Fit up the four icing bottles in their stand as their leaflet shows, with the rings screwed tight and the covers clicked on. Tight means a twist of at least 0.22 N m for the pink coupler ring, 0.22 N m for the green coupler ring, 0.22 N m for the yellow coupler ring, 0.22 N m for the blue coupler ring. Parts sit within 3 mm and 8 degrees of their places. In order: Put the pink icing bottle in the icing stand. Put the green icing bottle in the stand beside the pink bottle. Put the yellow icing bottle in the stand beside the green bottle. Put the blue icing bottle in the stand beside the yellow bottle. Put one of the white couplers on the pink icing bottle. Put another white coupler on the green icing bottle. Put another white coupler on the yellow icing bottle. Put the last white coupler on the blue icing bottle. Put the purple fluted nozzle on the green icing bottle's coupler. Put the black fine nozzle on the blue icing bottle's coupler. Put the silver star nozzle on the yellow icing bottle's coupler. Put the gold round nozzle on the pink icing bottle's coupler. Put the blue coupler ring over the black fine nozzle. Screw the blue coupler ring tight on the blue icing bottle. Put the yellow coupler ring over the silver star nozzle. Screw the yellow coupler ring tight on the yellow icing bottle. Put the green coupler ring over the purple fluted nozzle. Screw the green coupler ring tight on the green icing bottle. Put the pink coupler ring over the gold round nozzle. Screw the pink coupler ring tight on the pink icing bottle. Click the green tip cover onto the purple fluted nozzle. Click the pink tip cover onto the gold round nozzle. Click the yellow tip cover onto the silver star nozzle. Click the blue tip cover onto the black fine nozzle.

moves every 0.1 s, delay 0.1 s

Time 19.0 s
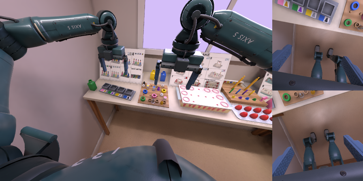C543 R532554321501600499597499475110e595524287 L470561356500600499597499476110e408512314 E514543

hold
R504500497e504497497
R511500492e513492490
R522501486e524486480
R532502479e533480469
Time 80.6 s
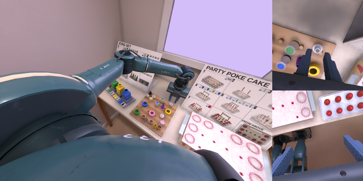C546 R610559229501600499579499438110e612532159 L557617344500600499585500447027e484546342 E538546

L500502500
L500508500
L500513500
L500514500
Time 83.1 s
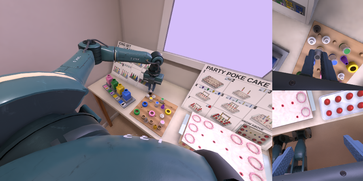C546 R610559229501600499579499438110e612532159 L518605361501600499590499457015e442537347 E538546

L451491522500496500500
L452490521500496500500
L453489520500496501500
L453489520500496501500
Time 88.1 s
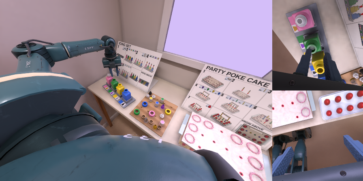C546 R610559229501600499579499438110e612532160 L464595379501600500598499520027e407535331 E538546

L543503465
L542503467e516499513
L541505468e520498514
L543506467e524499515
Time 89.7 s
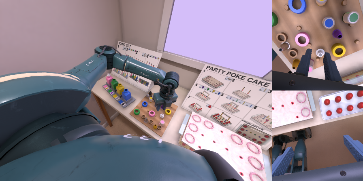C546 R610559229501600499579499438110e612532160 L536615323500600499598500521027e466545347 E538546

L506510495
L502505498
hold
hold
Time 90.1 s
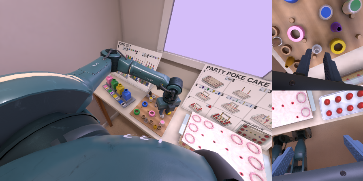C546 R610559229501600499579499438110e612532160 L538617321501600499598499521027e469546346 E538546

L498506500
L498512500
L498514500
L499512499
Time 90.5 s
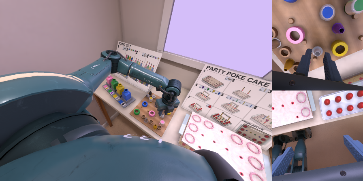C546 R610559229501600499579499438110e612532160 L537622321501600499598499521027e468548346 E538546

L499507500
L500503500
hold
hold
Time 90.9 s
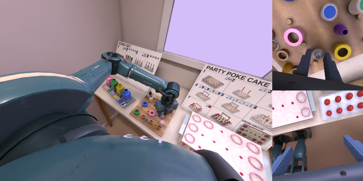C546 R610559229501600499579499438110e612532160 L537624321501600499598499520027e468549346 E538546

L500500500500500500483
hold
hold
hold
hold
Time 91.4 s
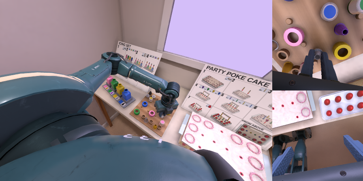C546 R610559229501600499579499438110e612532160 L537624321501600499598499520016e468549346 E538546

hold
L500498500500500500495
L499491501500500500504
L496482503
L485477511
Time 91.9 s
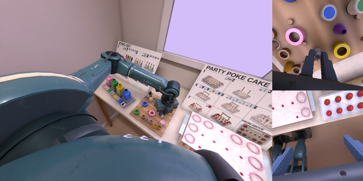C546 R610559229501600499579499438110e612532160 L536620322501600499598499520015e467547346 E538546

L473475520
L465477525e458482504
L462478527e456481501
L462479528
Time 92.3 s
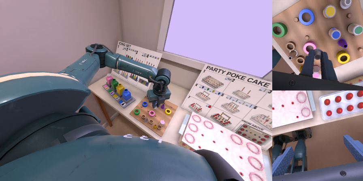C546 R610559229501600499579499438110e612532159 L522609332502600499598499520015e450540348 E538546

L462480530
L462480530
L462480529
L461482529
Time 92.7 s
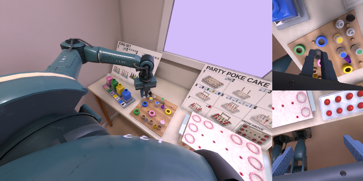C546 R610559229501600499579499438110e612532159 L505600345501600499598499520015e430536344 E538546

L459485530
L459487530
L458488531
L458490531
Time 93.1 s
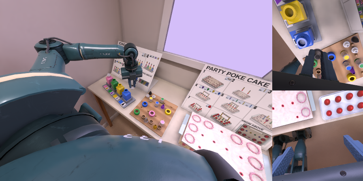C546 R610559229501600499579499438110e612532159 L487594358501600499598499520015e415534336 E538546

L457492531
L458493532
L458493532
L459495531
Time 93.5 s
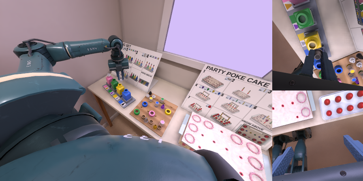C546 R610559229501600499579499438110e612532159 L468590372501600499598499520015e405534330 E538546

L463498528
L476506518
L489514509
L496517503
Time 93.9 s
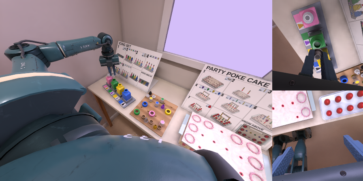C546 R610559229501600499579499438110e612532159 L456593381501600499598499520015e403535328 E538546

L499514500
L500508500
hold
hold
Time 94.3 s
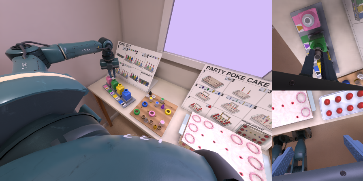C546 R610559229501600499579499438110e612532159 L456597381501600499598499520015e403535328 E538546

hold
L501501500500504500500
L502503501500511500500
L502504502500517500500
L501504501500518500500
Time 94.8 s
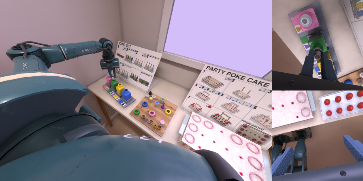C546 R610559229501600499579499438110e612532160 L457598381501600499600499509015e404535328 E538546

L501504500500518500500
L501505500500518500500
L500505500500514500500
L500505500
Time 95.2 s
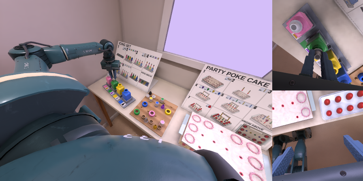C546 R610559229501600499579499438110e612532160 L457600382501600499598499482015e404536329 E538546

L500505500
L500505500
L500504500
L500500500
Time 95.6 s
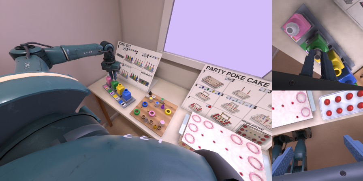C546 R610559229501600499579499438110e612532160 L457601382501600499598499479015e404536329 E538546

hold
hold
hold
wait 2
L500500500500500500514
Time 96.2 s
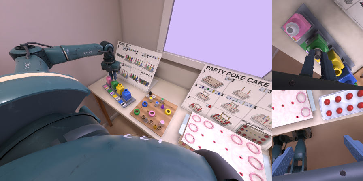C546 R610559229501600499579499438110e612532160 L457601382501600499598499479015e404536329 E538546

L500500500500500500513
hold
hold
L500495500
